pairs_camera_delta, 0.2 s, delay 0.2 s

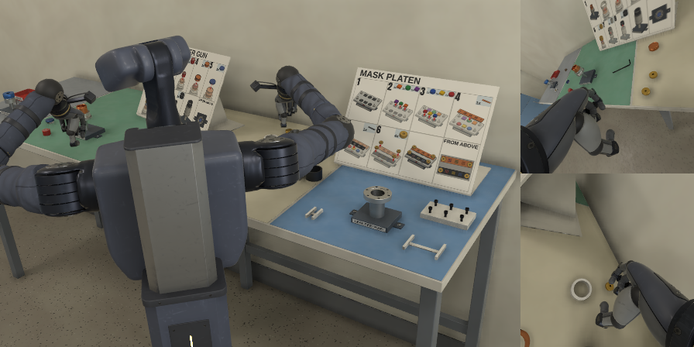R 74 -166 1921, 5 89 45, -6 -45 89, 23, tips 17 20 107, 17 74 108, 6 43 74, -10 40 66, -22 39 60. L -542 -93 1709, 5 89 45, 0 45 -89, 26, tips 16 -18 107, 16 -76 108, 6 -43 74, -10 -40 66, -21 -39 59. Base. Camera 785, -5 -89 -45

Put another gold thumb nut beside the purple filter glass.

R: position x=+27 y=-18 z=+39 rotation rx=+1.0 ry=+5.9 rz=+2.7 grip=+1 thumb thumb_x=+0 thumb_y=+0 thumb_z=+0 index index_x=+0 index_y=+0 index_z=+0 middle middle_x=+0 middle_y=+0 middle_z=+0 ring ring_x=+0 ring_y=+0 ring_z=+0 little little_x=+1 little_y=+0 little_z=+0 | L: position x=+0 y=+0 z=+0 rotation rx=+0.0 ry=+0.0 rz=+0.0 grip=+1 thumb thumb_x=-1 thumb_y=+0 thumb_z=+0 index index_x=+0 index_y=+0 index_z=+0 middle middle_x=+0 middle_y=+0 middle_z=+0 ring ring_x=+0 ring_y=+0 ring_z=+0 little little_x=+0 little_y=+0 little_z=+0 | base forward=+0 left=+0 turn_left=+0.0
